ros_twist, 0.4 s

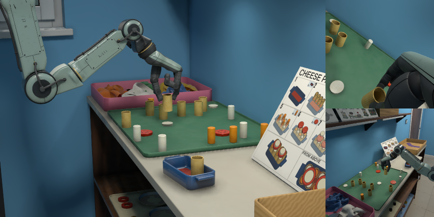R 528 -176 134, 0 0 -100, 87 -50 0, 16, tips 19 31 149, 20 79 150, 8 54 75, -14 51 67. Base. Camera -686 -1455 501, 66 71 -23, 73 -68 -2

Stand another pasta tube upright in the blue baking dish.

twist: {linear: {x: -0.112, y: -0.154, z: 0.006}, angular: {x: -0.02, y: -0.01, z: -0.12}}
gripper: {position: 0.000}
thumb: {thumb_x: 0.000, thumb_y: 0.000, thumb_z: 0.000}
index: {index_x: 0.000, index_y: 0.000, index_z: 0.000}
middle: {middle_x: 0.000, middle_y: 0.000, middle_z: 0.000}
ring: {ring_x: 0.000, ring_y: 0.000, ring_z: 0.000}
cmd_vel: {linear: {x: 0.000, y: 0.000}, angular: {z: 0.000}}
